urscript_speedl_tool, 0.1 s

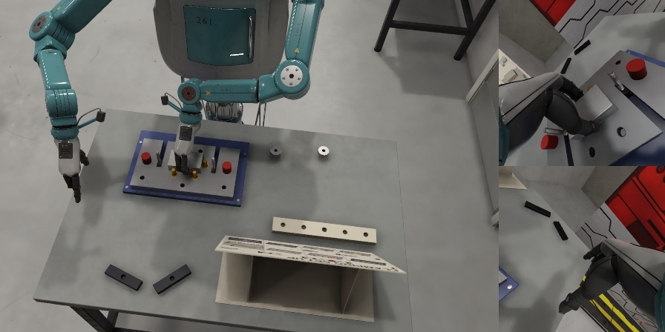R -415 1036 613, 0 100 -1, 1 -1 -100, 71, tips 15 -12 123, 15 104 124, 6 44 75. L -152 1114 734, 0 100 -1, 12 1 99, 53, tips 16 -9 125, 20 -77 126, 5 -77 125. Base. Camera 1180, 3 84 54, 100 -4 0

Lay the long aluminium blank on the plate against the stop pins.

speedl(in_tool([0.000, 0.000, 0.000, 0.00, 0.00, 0.00]), a=5) # right
rq_move(67) # right
set_thumb([0.000, 0.000, 0.000]) # right
set_index([0.000, 0.000, 0.000]) # right
set_middle([0.000, 0.000, 0.000]) # right
speedl(in_tool([-0.001, -0.002, 0.016, 0.00, 0.00, 0.00]), a=5) # left
rq_move(154) # left
set_thumb([0.000, 0.000, 0.000]) # left
set_index([0.000, 0.000, 0.000]) # left
set_middle([0.000, 0.000, 0.000]) # left
set_base([0.000, 0.000, 0.00])
